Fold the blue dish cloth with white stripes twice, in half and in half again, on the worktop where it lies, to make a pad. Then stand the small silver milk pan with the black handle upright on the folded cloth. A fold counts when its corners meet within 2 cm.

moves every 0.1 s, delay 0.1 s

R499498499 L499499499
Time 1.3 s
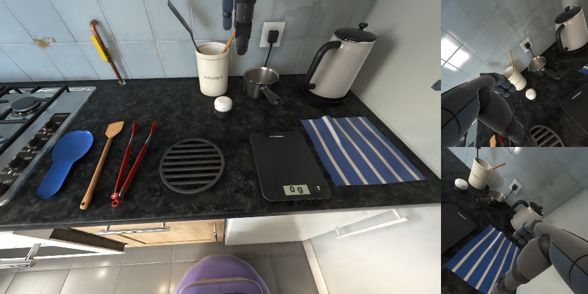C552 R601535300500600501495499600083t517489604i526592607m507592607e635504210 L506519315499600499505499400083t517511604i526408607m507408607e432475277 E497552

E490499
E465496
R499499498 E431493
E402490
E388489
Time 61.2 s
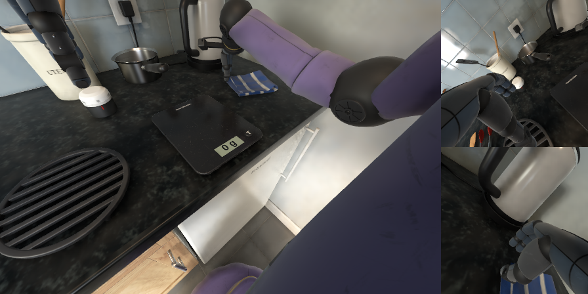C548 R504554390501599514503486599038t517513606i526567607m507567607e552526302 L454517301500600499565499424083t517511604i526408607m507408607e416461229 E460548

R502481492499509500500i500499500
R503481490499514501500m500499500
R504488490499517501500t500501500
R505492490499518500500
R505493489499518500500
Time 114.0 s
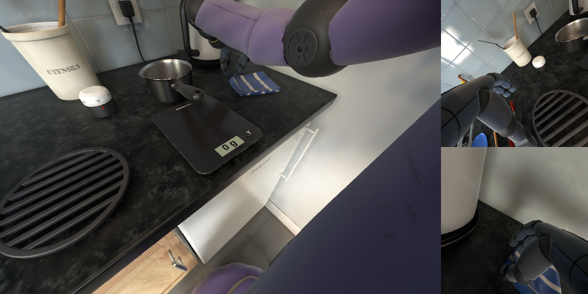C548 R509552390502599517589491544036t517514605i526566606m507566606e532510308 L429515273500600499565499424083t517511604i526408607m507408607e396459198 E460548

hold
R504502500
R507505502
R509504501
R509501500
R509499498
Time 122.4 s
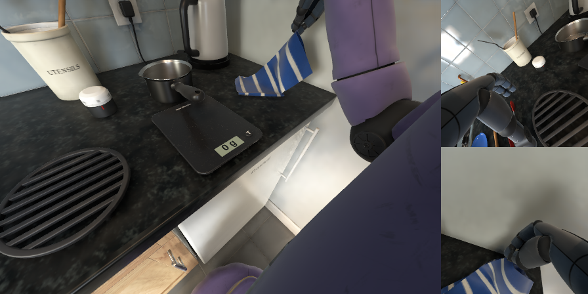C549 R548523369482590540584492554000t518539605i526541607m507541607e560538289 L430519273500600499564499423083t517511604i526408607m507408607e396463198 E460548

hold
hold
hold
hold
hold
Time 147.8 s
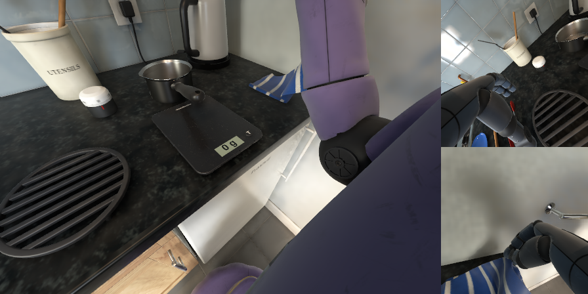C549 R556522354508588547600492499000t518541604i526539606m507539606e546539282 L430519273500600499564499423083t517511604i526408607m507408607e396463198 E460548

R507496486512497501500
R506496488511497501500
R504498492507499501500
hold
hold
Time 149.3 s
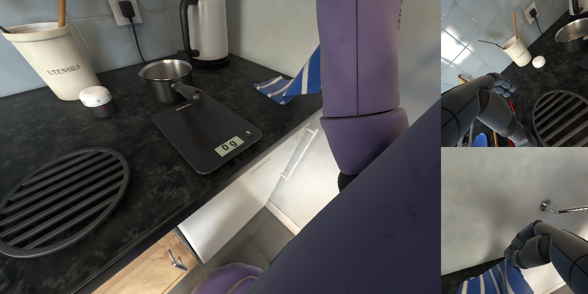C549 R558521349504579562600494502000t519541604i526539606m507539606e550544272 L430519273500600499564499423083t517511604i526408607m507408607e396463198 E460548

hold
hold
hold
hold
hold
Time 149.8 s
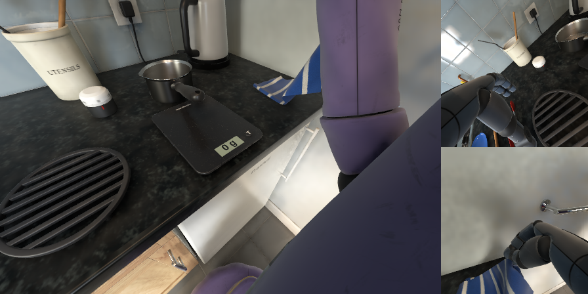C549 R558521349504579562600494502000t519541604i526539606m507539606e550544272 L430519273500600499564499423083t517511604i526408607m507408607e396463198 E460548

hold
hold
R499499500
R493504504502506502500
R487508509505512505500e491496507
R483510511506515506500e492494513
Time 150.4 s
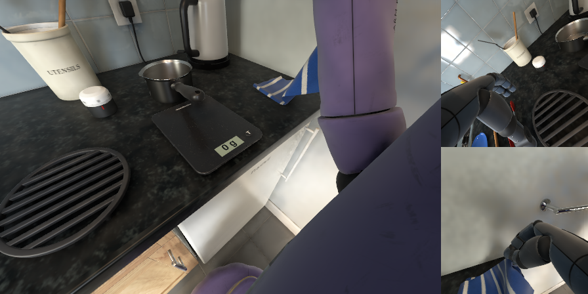C549 R557522350505578562600495498000t519541604i526539606m507539606e549544272 L430519273500600499564499423083t517511604i526408607m507408607e396463198 E460548

R483511512505516505500e488493512
R484513514504515505500e484491513
R484515517503514506500e484489515
R488516520501512505500e485488518
R492517522498509504500
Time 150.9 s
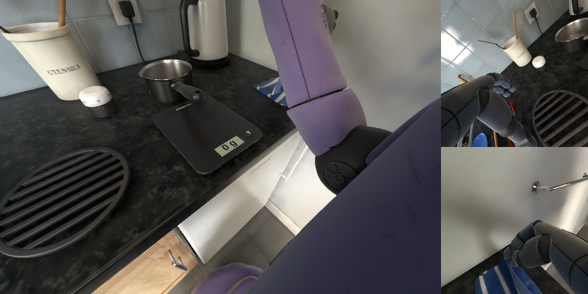C549 R548529358516574566595506471000t519541604i526539606m507539606e542540279 L430519273500600499564499423083t517511604i526408607m507408607e396463198 E460548

R497518524495506502500
R500517525493502501500
R502517526492500500500
R503516525492499499500
R504514522492498499500
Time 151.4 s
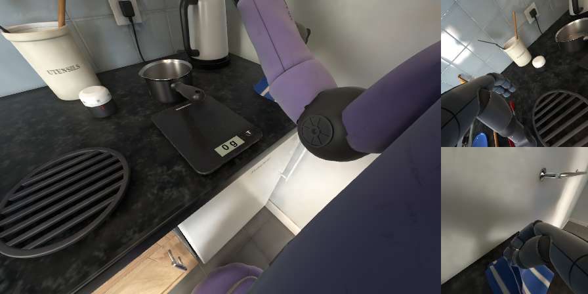C548 R545535371519579558592506462000t518541604i526539606m507539606e537529291 L429515273500600499565499424083t517511604i526408607m507408607e395459198 E460548

R504511518493498499500
R503506510
R501501503499499500500
R500499499500499500500
hold
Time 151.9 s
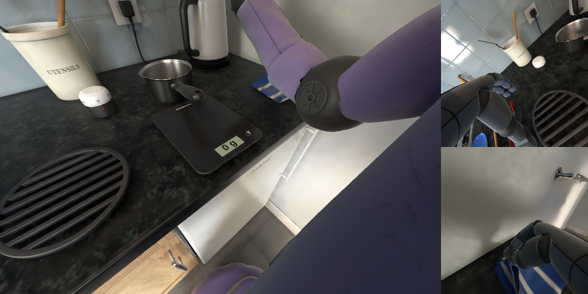C548 R546541380520585549593500463000t518541604i526539606m507539606e537524298 L429515273500600499565499424083t517511604i526408607m507408607e395459198 E460548

hold
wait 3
R504504504497501496500
R506510509493502493500
R507513511492502492500
R506514509493501492500
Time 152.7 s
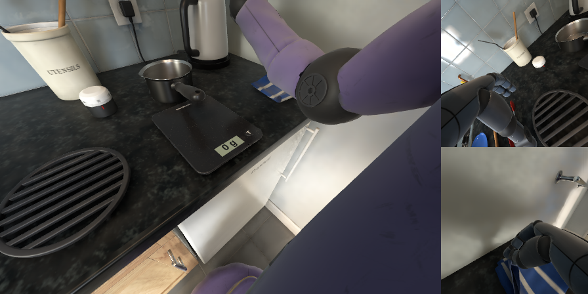C549 R549547381525586544592493462000t518541604i526539606m507539606e538526300 L430519273500600499564499423083t517511604i526408607m507408607e396463198 E460548

R505514507493500493500
R503513505494499494500
R502507502
R501501500499500499500
hold
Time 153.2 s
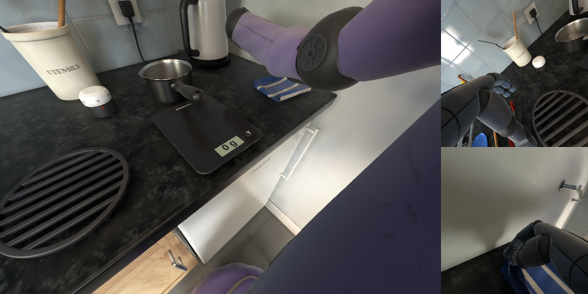C548 R549551386535587535591478464000t518541604i526539606m507539606e537515308 L429515273500600499565499424083t517511604i526408607m507408607e395459198 E460548

hold
hold
hold
hold
R500498498
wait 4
R502499500
R504499502500500501500
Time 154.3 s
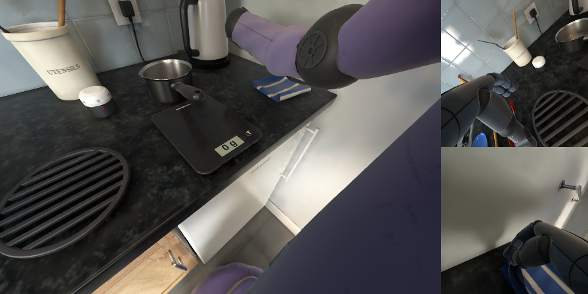C548 R549551386535587534590478464000t518541604i526539606m507539606e537514308 L429515273500600499565499424083t517511604i526408607m507408607e395459198 E460548

R504499503
R504499503
hold
hold
hold
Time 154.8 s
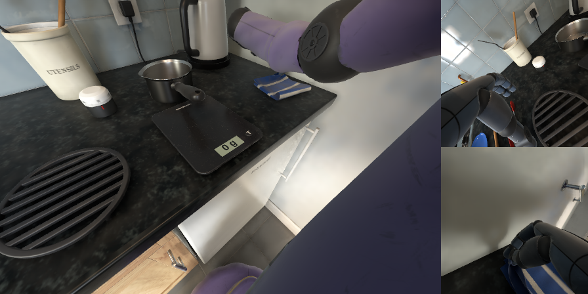C548 R550552388534587534591479464000t518541604i526539606m507539606e538513310 L429515273500600499565499424083t517511604i526408607m507408607e395459198 E460548

hold
Rt502521488i500484489m500492495
Rt500508495i500495495m500501498
Rt499493500i500508499m500512501
Rt498487502i500513501m500510501
Rt498484503i500511501m500511501
Rt498480505m500513502
Rt498477505m500514502
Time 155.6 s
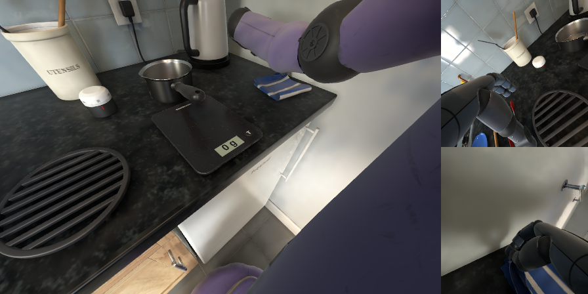C548 R550552388534587534591479464000t518543601i526544604m507544604e538513310 L429515273500600499565499424083t517511604i526408607m507408607e395459198 E460548

Rt497473506m500515503
Rt497465506i500511503m500520503
Rt498476502m500514501
Rt500499500m500503500
Rt501509500m500498500
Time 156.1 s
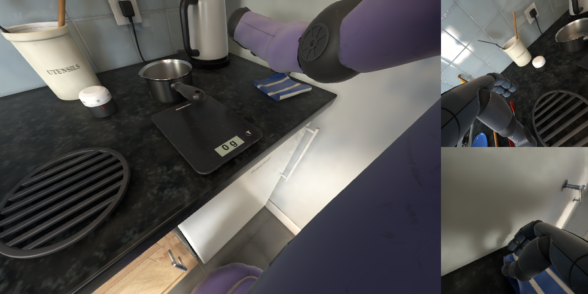C548 R550552388534587534591479464029t516514606i526558607m507558607e538513310 L429515273500600499565499424083t517511604i526408607m507408607e395459198 E460548

Rt501507500i500501500m500501500
hold
hold
hold
Rt500499500i500501500m500501500
hold
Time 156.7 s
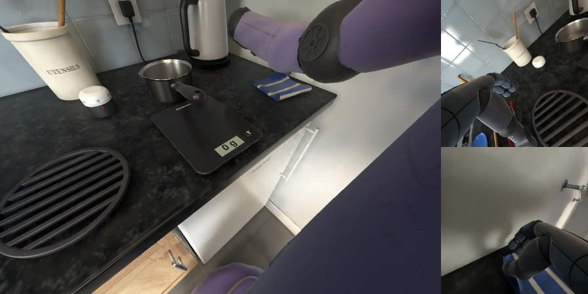C548 R550551388534587534591479464024t516520606i526560607m507560607e538513310 L429515273500600499565499424083t517511604i526408607m507408607e395459198 E460548

R499495499500499500500t500498500i500502500m500502500
R496487500500498500500
R495481499500495502500t500496500i500504500m500504500
R496479497500490504500
R497480495499487506500t500494500i500506500m500506500
R497480494499486506500
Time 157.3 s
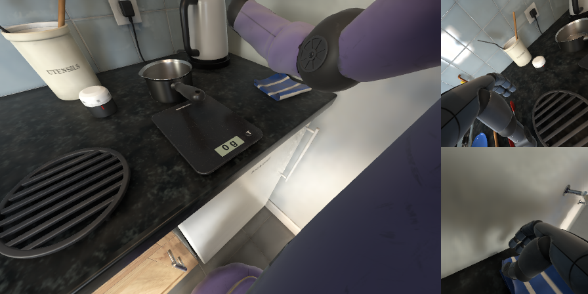C548 R548545388529588537594481471031t516517606i526564607m507564607e538516306 L429515273500600499565499424083t517511604i526408607m507408607e395459198 E460548

R498485495499489504500
R499492497
R500497499500499501500
hold
hold
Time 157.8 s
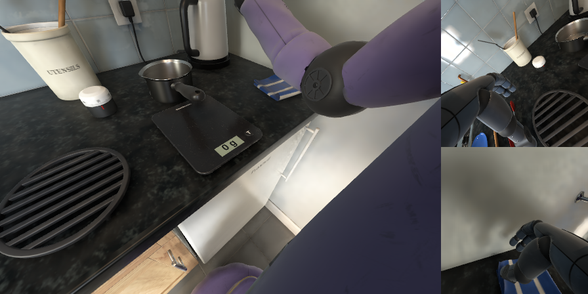C548 R547539387517590539598487486040t516513606i526568607m507568607e540522302 L429515273500600499565499424083t517511604i526408607m507408607e395459198 E460548

R495496494499494500500t501497500i500502500m500502500
R490494490499488501500t501496500i500504500m500504500
R487494488499485502500t500495500i500505500m500505500
R487494488499485502500i500504500m500504500
R486493488498485501500t500495500i500504500m500504500
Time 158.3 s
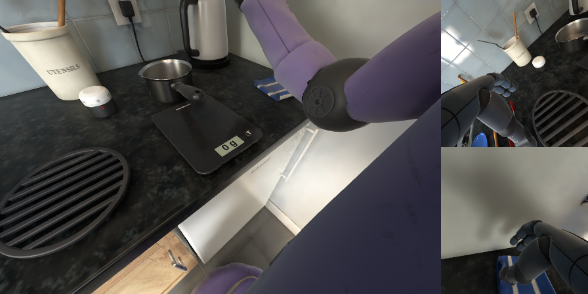C548 R543538384510591540599489501047t517509606i526571607m507571607e540526298 L429515273500600499565499424083t517511604i526408607m507408607e395459198 E460548

R486493489498485501500t500494500i500505500m500505500
R488494490498486502500
R491495491499488502500e506506494
R495496494500493501500
hold
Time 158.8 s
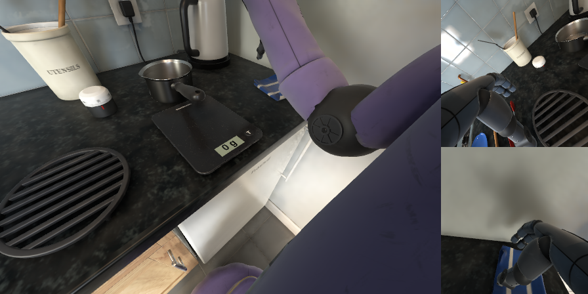C548 R536536379498592538596492525059t517503606i526577607m507577607e542531292 L429515273500600499565499424083t517511604i526408607m507408607e395459198 E460548

hold
hold
hold
R501498500
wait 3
R507507495492499499500
R514515492485498498500
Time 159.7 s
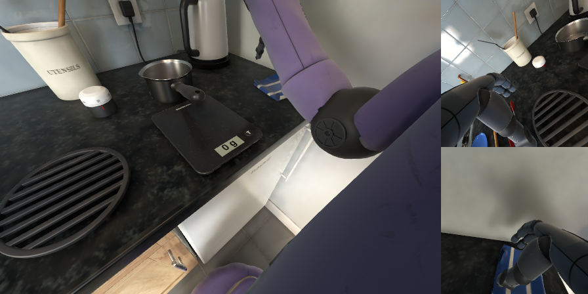C548 R535535378496592538595492529060t517502606i526578607m507578607e543531291 L429515273500600499565499424083t517511604i526408607m507408607e395459198 E460548

R518519490482498498500
R518520490482498498500
R516520490483498498500
R513519492485499498500
R509515495491499499500
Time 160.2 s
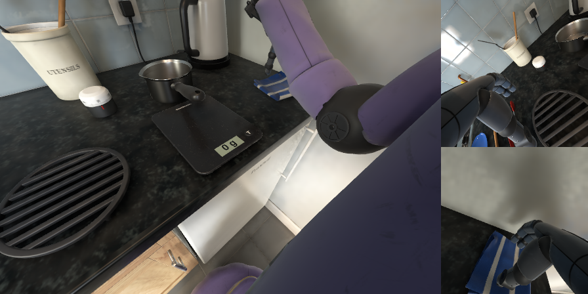C548 R544546373499600509594498534060t517502606i526578607m507578607e546531293 L429515273500600499565499424083t517511604i526408607m507408607e395459198 E460548

R504511497496499500500
R502510498
R500510498
R500506499
hold
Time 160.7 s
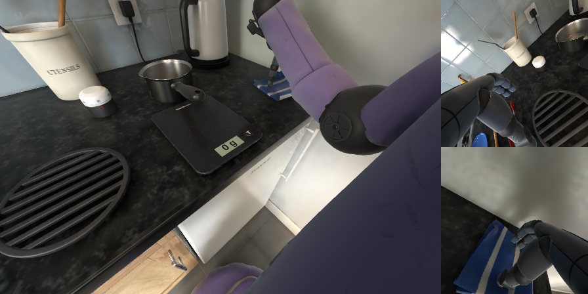C548 R546553372500600500594500535060t517502606i526578607m507578607e547531293 L429515273500600499565499424083t517511604i526408607m507408607e395459198 E460548

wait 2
R501499499
hold
R501500498
hold
R500500499
hold
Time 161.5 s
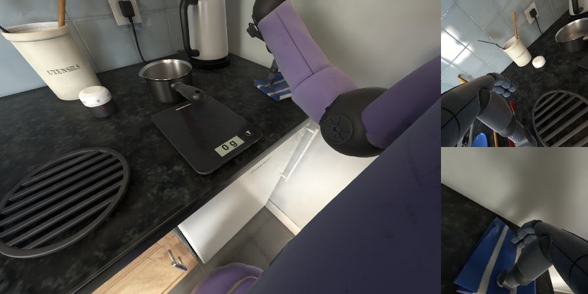C548 R546554372500600500594500535060t517502606i526578607m507578607e547531293 L429515273500600499565499424083t517511604i526408607m507408607e395459198 E460548

R497499499500495500500
R494499499500489500500
R493500499500486500500
R493500499500486500500
R493501499500486500500
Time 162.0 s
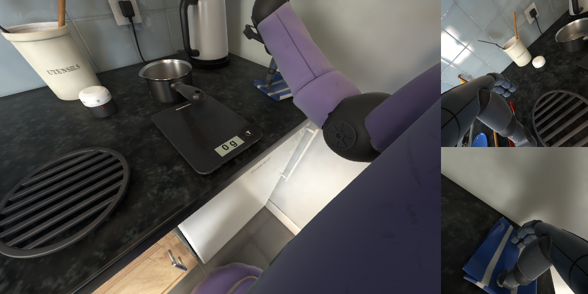C548 R544555372500600500588500547060t517502606i526578607m507578607e549533291 L429515273500600499565499424083t517511604i526408607m507408607e395459198 E460548

R493500500500487500500t500499500i500499500
R493500499500487500500t500505500i500495499m500498499
R493500499500486500500t501511500i500491499m500496499
R493500499500486501500t501514500i500490499m500495500
R493500500500487500500t500509499m500496500
